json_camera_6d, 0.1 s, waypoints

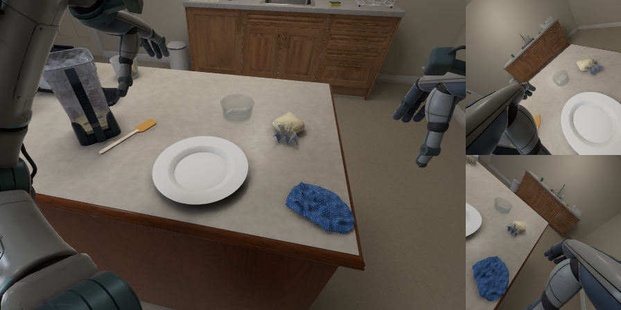R 288 -34 388, 0 74 68, 22 -66 72, 93, tips 15 -10 122, 21 103 119, 4 105 123, -13 105 119, -28 101 98. L -169 -154 474, 0 74 68, -22 66 -72, 93, tips 15 37 106, 21 -130 100, 4 -130 105, -13 -129 103, -31 -121 81. Camera 1419, 0 -74 -68
{"right": {"position": [0.288, -0.034, 0.388], "rotation": [-0.975, -0.150, 0.164, 0.222, -0.660, 0.718], "gripper": 0.093, "thumb": [0.015, -0.010, 0.122], "index": [0.021, 0.103, 0.119], "middle": [0.004, 0.105, 0.123], "ring": [-0.013, 0.105, 0.119], "little": [-0.028, 0.101, 0.098]}, "left": {"position": [-0.169, -0.154, 0.474], "rotation": [0.975, 0.150, -0.163, -0.222, 0.659, -0.718], "gripper": 0.093, "thumb": [0.015, 0.037, 0.106], "index": [0.021, -0.130, 0.100], "middle": [0.004, -0.130, 0.105], "ring": [-0.013, -0.129, 0.103], "little": [-0.031, -0.121, 0.081]}}

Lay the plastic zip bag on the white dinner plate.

{"right": {"position": [0.288, -0.034, 0.388], "rotation": [-0.975, -0.151, 0.163, 0.222, -0.660, 0.717], "gripper": 0.093, "thumb": [0.015, -0.010, 0.122], "index": [0.021, 0.103, 0.119], "middle": [0.004, 0.105, 0.123], "ring": [-0.013, 0.105, 0.119], "little": [-0.028, 0.101, 0.098]}, "left": {"position": [-0.161, -0.154, 0.482], "rotation": [0.975, 0.150, -0.163, -0.222, 0.659, -0.718], "gripper": 0.093, "thumb": [0.015, 0.029, 0.112], "index": [0.021, -0.117, 0.109], "middle": [0.004, -0.119, 0.114], "ring": [-0.013, -0.122, 0.109], "little": [-0.030, -0.118, 0.085]}}
